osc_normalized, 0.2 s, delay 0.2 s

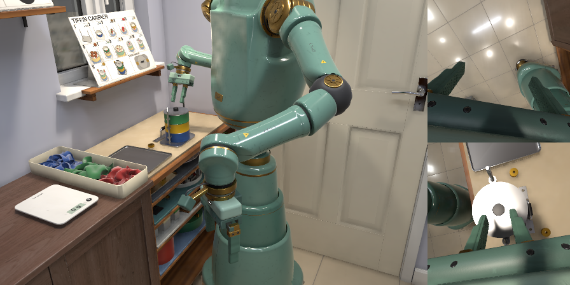R 147 -455 985, 36 28 -89, 62 -78 1, 37. L 383 524 959, 0 0 -100, 0 -100 0, 110. Base. Camera 660 1142 1489, -36 -84 -40, -91 41 -3

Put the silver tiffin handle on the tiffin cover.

[0.004, 0.003, 0.074, 0.000, 0.000, 0.000, 0.33, 0.000, 0.000, 0.000, 0.000, 0.000, 0.000, -1.00, 0.000, 0.000, 0.000]
